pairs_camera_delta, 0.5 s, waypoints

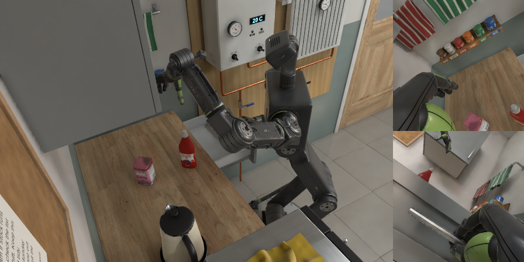R 261 -1 1903, -76 65 -10, -40 -58 -71, 0, tips 15 44 123, 21 52 125, 4 48 122, -12 48 121, -28 57 110. L -93 -136 1170, 6 74 67, 66 48 -58, 96, tips 15 12 123, 21 -106 124, 4 -106 125, -13 -107 122, -28 -104 102. Base. Camera 2002, -9 -78 -62

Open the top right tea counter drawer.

R: position x=+14 y=-6 z=+3 rotation rx=-0.2 ry=+0.2 rz=+0.0 thumb thumb_x=+7 thumb_y=+41 thumb_z=-26 index index_x=-3 index_y=-23 index_z=-13 middle middle_x=+1 middle_y=-4 middle_z=-3 ring ring_x=+1 ring_y=-5 ring_z=-3 little little_x=+1 little_y=-4 little_z=-1 | L: position x=+0 y=+0 z=+0 | base forward=+0 left=+0 turn_left=+0.0
